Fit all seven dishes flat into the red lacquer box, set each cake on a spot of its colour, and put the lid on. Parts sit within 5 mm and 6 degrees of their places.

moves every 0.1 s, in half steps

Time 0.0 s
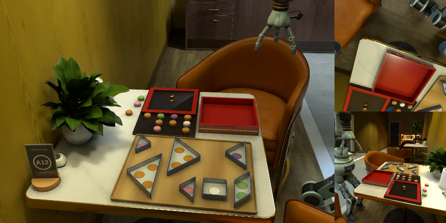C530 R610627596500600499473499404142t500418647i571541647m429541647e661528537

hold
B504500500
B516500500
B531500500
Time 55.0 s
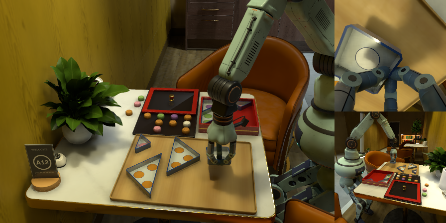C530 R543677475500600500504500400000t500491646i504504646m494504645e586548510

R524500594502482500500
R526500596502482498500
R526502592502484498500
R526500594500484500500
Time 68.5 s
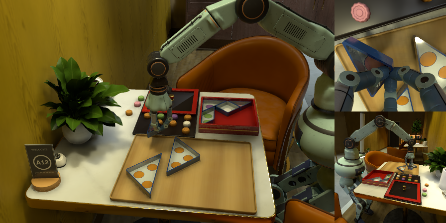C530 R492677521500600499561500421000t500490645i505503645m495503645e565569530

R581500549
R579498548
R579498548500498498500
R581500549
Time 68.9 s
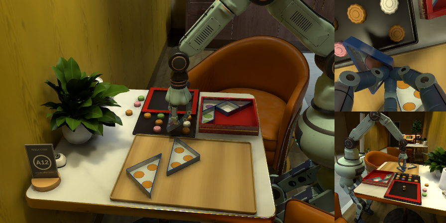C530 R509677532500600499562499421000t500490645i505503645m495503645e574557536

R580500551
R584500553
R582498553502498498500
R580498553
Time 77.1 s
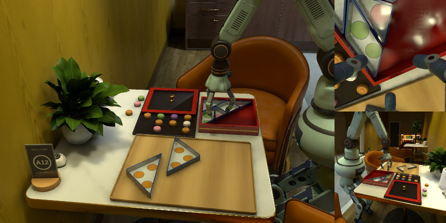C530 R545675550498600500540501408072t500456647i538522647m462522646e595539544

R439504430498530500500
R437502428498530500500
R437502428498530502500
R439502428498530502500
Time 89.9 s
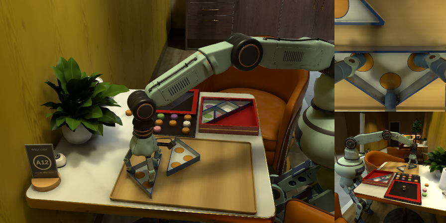C530 R481691476499600500439499420074t500453647i540523647m463522647e557598506

Rt500512500i489494500m511493500
Rt500512500i489494500m511493500
Rt500513500i489493500m510494500
Rt500511500i495497500m505497500
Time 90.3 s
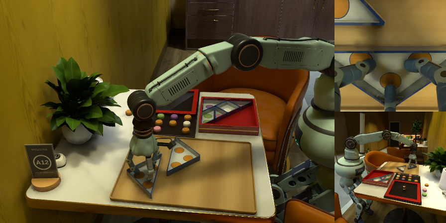C530 R481691476500600500439500420040t500471647i525514647m477513647e557598505

Rt500506500i494497500m504498500
Rt500503499i494497498m506497498
R500498500500502500500t500501500i498499500m501499500
R500490500500504500500t500501500i499499500
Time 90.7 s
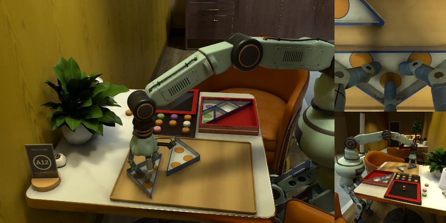C530 R481691476500600500439500421027t500477646i519511646m482510646e558598505

R500480500500508500500
R500470500500514500500
R500464500500516500500
R500470500500514500500
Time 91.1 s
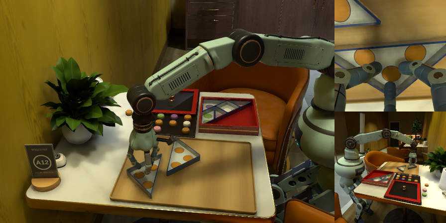C530 R481685476499600500432499427028t500478647i519511647m481511647e558595506

R500482500500510500500
R500490500
R500496500
hold
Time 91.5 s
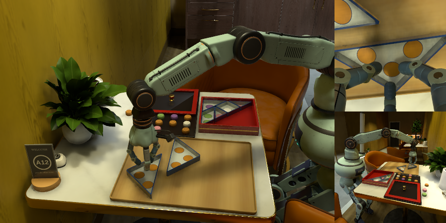C530 R481682476499600500429499430028t500478647i519511647m481511647e559593506

hold
B502501500
B508506500
B517513500
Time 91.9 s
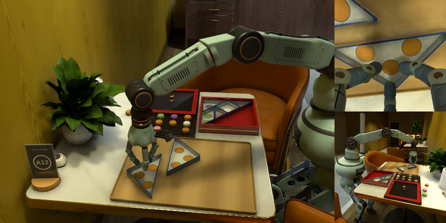C530 R480682476499600500429499430028t500478647i519511647m481511647e557593505

R494504497500500498500 B521517500
B518514500
hold
hold
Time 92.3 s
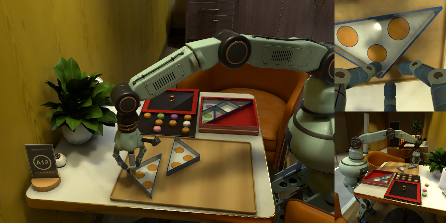C530 R471683472500600500429500430028t500478647i519511647m481511647e549594502

hold
hold
hold
hold
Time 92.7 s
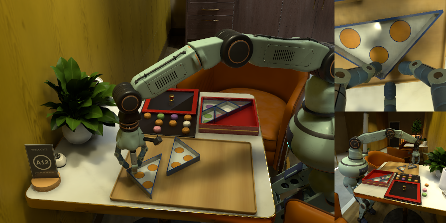C530 R471683472500600500429500430028t500478647i519511647m481511647e549594502

hold
R501504494500504500500
R498510487500508500500
R499516482500514500500
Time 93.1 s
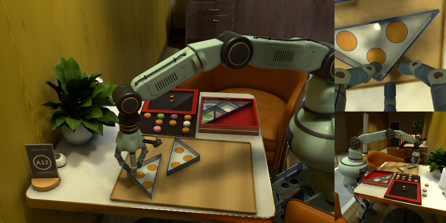C530 R471684471500600500426500433028t500478647i519511647m481511647e549595501

R501518480500516500500
R501522484500510500500
R500528490500506500500
R499526494
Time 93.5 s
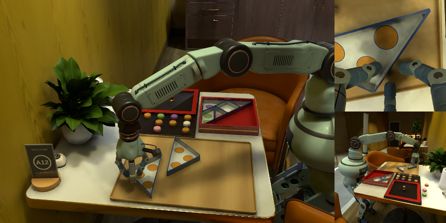C530 R471688468500600500421500438028t500478647i519511647m481511647e549601499

R498522498
R498514500
R500512500
hold
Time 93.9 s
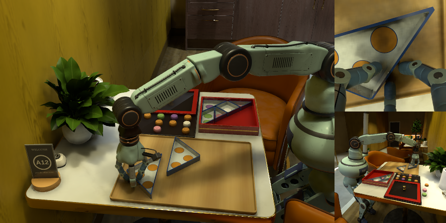C530 R471692467500600500421500439028t500478647i519511647m481511647e548603499

hold
hold
Rt500505500i495497500m505497500
hold
Rt500505500i495497500m506497500
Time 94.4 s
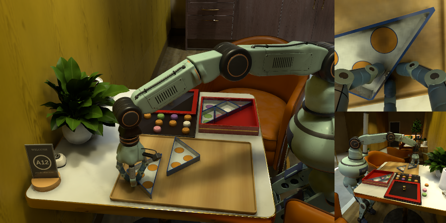C530 R471692467500600500421500439019t500482647i515509647m485509647e548603499

Rt500505500i495497500m506497500
Rt500505500i495497500m506497500
Rt500505500i495497500m506497500
Rt500505500i495497500m506497499
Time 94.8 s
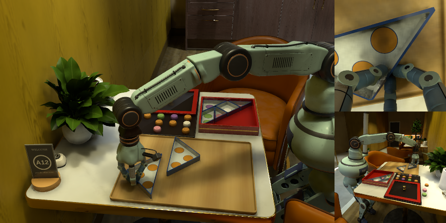C530 R471692467500600500421500439008t500487647i510506647m490506647e548603499

Rt500500499i495497499m506497499
Rt500500499i494497499m503498499
Rt500510495i489494493m510493493
Rt500519490i480488484m520488484
Rt500525486i473484476m528484476
Rt500523486i474485477
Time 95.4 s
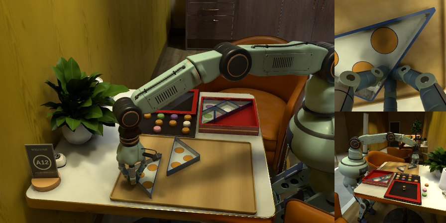C530 R471692467500600500421500439000t500491646i505504646m495504646e548603499

hold
Rm526484477
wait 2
R500494500
R502490502
R504484503
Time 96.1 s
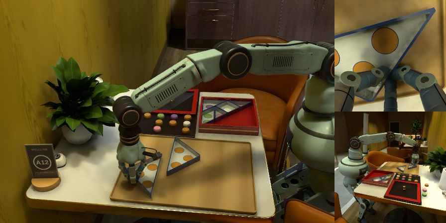C530 R472691468500600500421500439000t500491646i505504646m495504646e548602499

R504480503
R504476501
R504478501
R502482500
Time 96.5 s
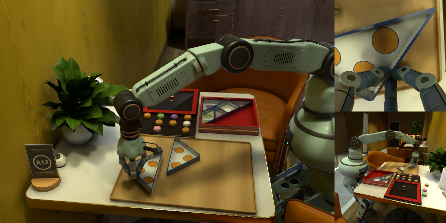C530 R472686468500600500421499439000t500491646i505504646m495504646e549598500

R502488502
R502492500
hold
R500498500
hold
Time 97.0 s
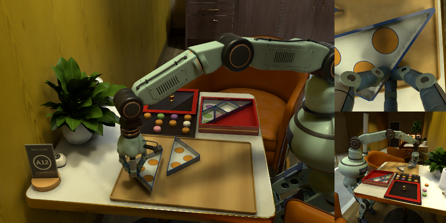C530 R472685468500600500421500439000t500491646i505504646m495504646e549596500

hold
R502494502
R506488503
R510480504
R511476504500500498500
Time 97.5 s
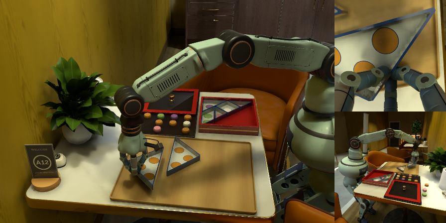C530 R473684468500600500421499439000t500491646i505504646m495504646e550593500

R515468509
R520464516502500498500
R531466530502500498500
R547476545
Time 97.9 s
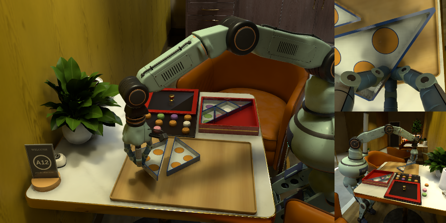C530 R478676472500600500421501439000t500491646i505504646m495504646e553582503

R557488555
R563496560501500496500
R564500562
R566500562
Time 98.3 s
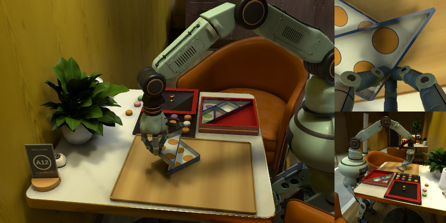C530 R491675485501600500421501439000t500491646i505504646m495504646e559566511

R565500558
R565498558502500498500
R565498560503498496500
R562500562
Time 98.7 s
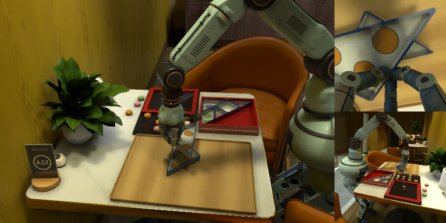C530 R505675498502600501421502438000t500491646i505504646m495504646e567555518

R562502562
R563502560
R563500560502500498500
R565500560503500496500
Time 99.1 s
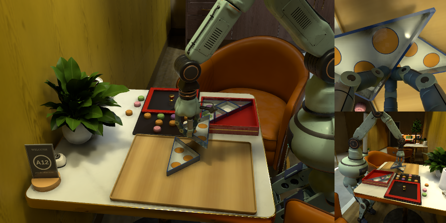C530 R519676511502600501422502438000t500491646i505504646m495504646e573548525

R567500560
R567502560
R569500561
R567498560502500498500
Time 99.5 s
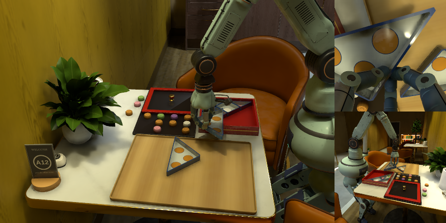C530 R532676523503600502422503438000t500491646i505504646m495504646e581542531

R569496561
R565496560503500496500
R565498560
R562500562
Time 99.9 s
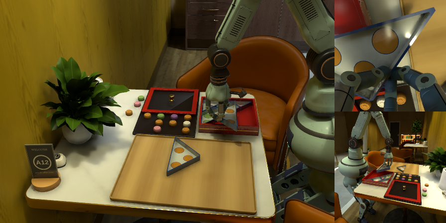C530 R548676538504600502422504438000t500491646i505504646m495504646e588537536

R561500559502498498500
R559500559
R561500559
R559502557503500496500
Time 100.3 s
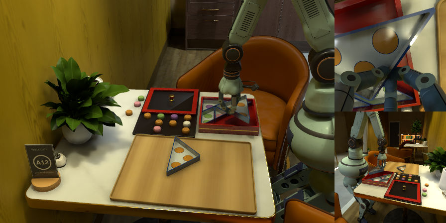C530 R560676550504600503422505437000t500491646i505504646m495504646e594534541

R544510540
R526516523
R512518512
R503516505
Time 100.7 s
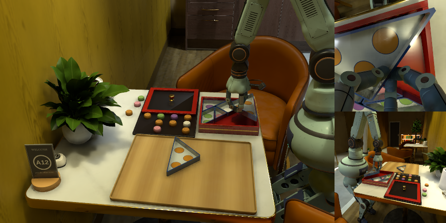C530 R569679557505600503422506437000t500491646i505504646m495504646e594535544

R500512502502500498500
R500510500
hold
hold
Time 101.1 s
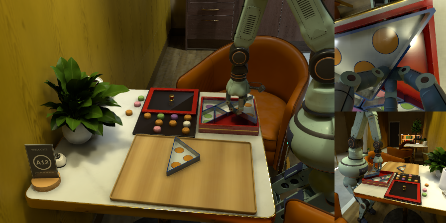C530 R569682558506600504422507437000t500491646i505504646m495504646e591537545

hold
R500500500
R500502502
R500506502
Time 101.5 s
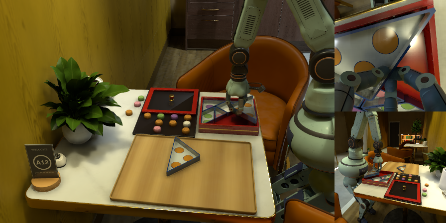C530 R569682558505600504422507437000t500491646i505504646m495504646e591537545

R502508500502500498500
R502512498
R500514498
R500516498
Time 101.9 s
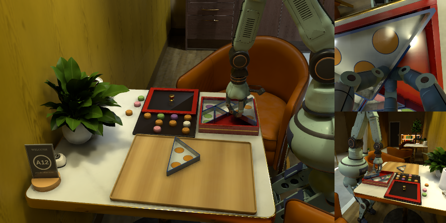C530 R569685558506600505422508437000t500491646i505504646m495504646e588538546

R500518498
R500518500
R500516500502500500500
R500514500
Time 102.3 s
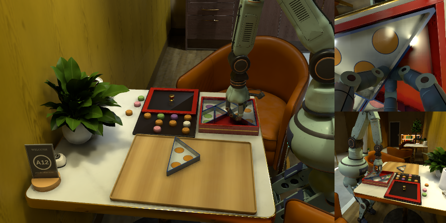C530 R569689557506600506422508437000t500491646i505504646m495504646e584541547

R500512500
R500508502
R500504502
R500502502502500500500
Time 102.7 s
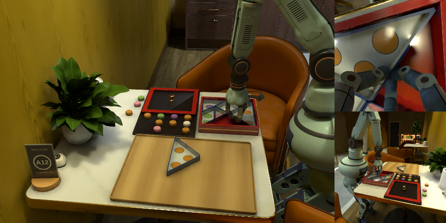C530 R569691558506600506422508437000t500491646i505504646m495504646e582543548

hold
hold
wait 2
R502500500
R504500503500500498500
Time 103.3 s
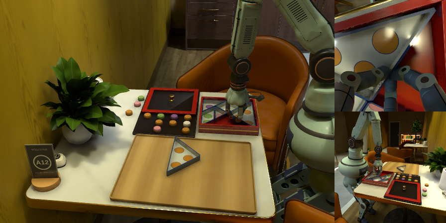C530 R569691558505600506422508437000t500491646i505504646m495504646e581543548

R505500505
hold
R504500503
hold
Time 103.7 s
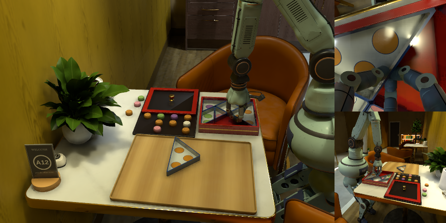C530 R570691559506600506422509437000t500491646i505504646m495504646e581543548

R502500500
hold
hold
R502502502
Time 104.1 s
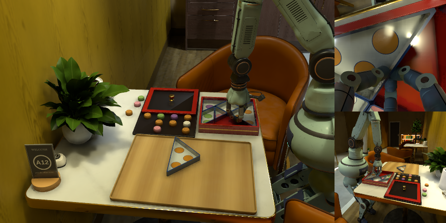C530 R570691559506600506422509437000t500491646i505504646m495504646e581543548

hold
hold
hold
Rt500512494i486491490m514491490
Rt500499500i499500500m501500500
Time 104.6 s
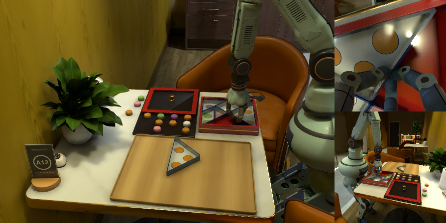C530 R570692559506600506422509437000t500490646i505504646m495504646e581544549

Rt500498500i502501500m498501500
Rt500496500i503502500m497502500
R500502500t500490500i509504500m490505500
Rt500489500i512505500m488505500
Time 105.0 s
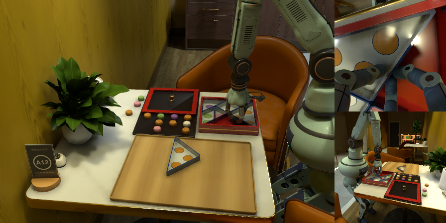C530 R570692559506600506423509437014t500482646i511508646m489508646e581544549

Rt500493500m489504500
Rt500498500m495502500
hold
hold
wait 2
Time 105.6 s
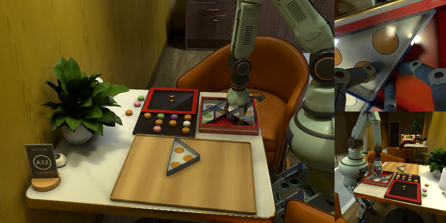C530 R570692559506600506423509437028t500478646i519511646m481511646e581544549

R500486500
R500470502
R500456500500502502500
R499450496500506502500
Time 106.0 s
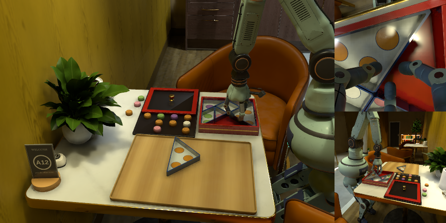C530 R570686559506600506422508438028t500478646i519511646m481511646e587539547

R492456488500516502500
R485470483500528502500
R483484483500532502500
R483492483500534502500
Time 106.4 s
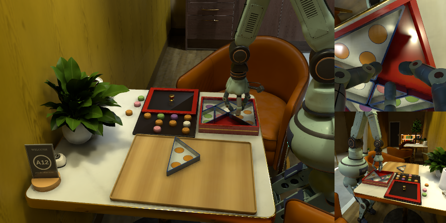C530 R567679556505600506412507453028t500478646i519511646m481511646e593535543

R483496483502534502500
R483498481502534502500
R481498480500532502500
R481498480500532502500
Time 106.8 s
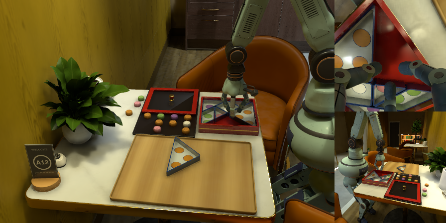C530 R563678552505600505403506477028t500478646i519511646m481511646e593535541

R481500480502534502500
R481502480502534502500
R481502482500532502500
R482500485500532502500
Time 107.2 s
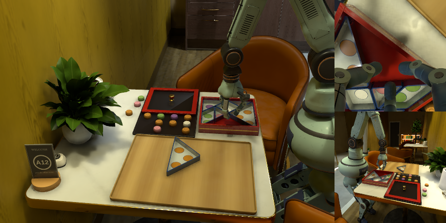C530 R559678548505600505400505502028t500478646i519511646m481511646e591536540

R483500483502534502500
R481500480501532504500
R481500480499532504500
R481500480500534502500
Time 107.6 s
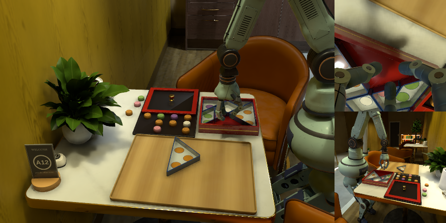C530 R555678544504600505404502527028t500478646i519511646m481511646e589537538

R483500483500532502500
R483500483500532502500
R483500483502532502500
R483500481502534502500
